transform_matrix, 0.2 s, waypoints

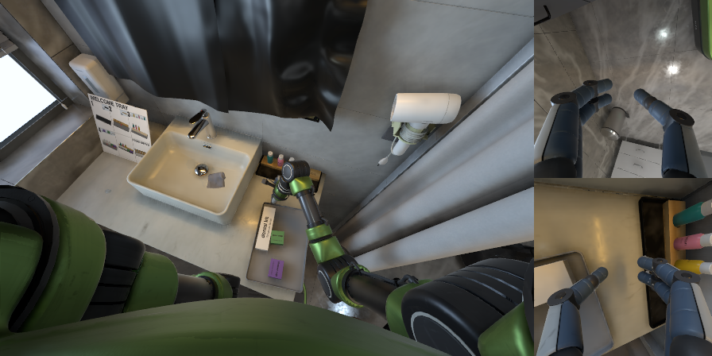R 502 6 879, 43 20 -88, 89 -26 38, 41, tips 0 -30 146, 12 28 146, -12 28 146. L 47 480 743, 0 34 -94, -51 -81 -30, 30, tips 0 24 145, 12 -23 146, -12 -23 146. Base. Camera 98 7 1692, 49 5 -87, 9 -100 0
right matrix: 0.153 0.888 0.434 0.502 0.945 -0.261 0.199 0.006 0.290 0.380 -0.878 0.879; gripper: 0.041; thumb: 0.000 -0.030 0.146; index: 0.012 0.028 0.146; middle: -0.012 0.028 0.146
left matrix: 0.858 -0.513 0.001 0.047 -0.482 -0.806 0.343 0.480 -0.175 -0.295 -0.939 0.743; gripper: 0.030; thumb: 0.000 0.024 0.145; index: 0.012 -0.023 0.146; middle: -0.012 -0.023 0.146
base: 0.000 0.000 0.000

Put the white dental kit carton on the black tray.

right matrix: 0.451 0.809 0.377 0.464 0.818 -0.544 0.188 0.017 0.357 0.223 -0.907 0.885; index: 0.012 0.029 0.146
left matrix: 0.859 -0.513 0.001 0.047 -0.482 -0.806 0.344 0.480 -0.175 -0.296 -0.939 0.743; middle: -0.012 -0.022 0.146
